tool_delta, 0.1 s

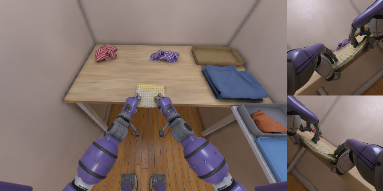R 87 521 317, -19 76 62, -22 -65 73, 26, tips 17 32 123, 24 73 125, 6 73 124, -10 41 62. L -36 521 318, 19 77 62, -23 64 -73, 36, tips 15 -23 124, 23 -74 125, 6 -74 125, -10 -40 66. Base. Head 0 54. Camera 1317, 0 81 58, 100 0 0

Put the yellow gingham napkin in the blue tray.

R499499501501500500499t499499501i500497500m500498500r500500499 L500501500500500500495t500497500i500504500m500504500r500500500 B500500500
